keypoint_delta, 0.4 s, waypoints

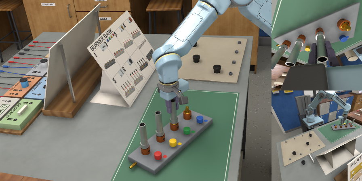R 40 746 1083, 0 100 0, 78 0 63, 21. Base. Camera 860, -6 52 85, 99 11 0

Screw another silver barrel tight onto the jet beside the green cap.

R500501502502500516497500486 B500500500
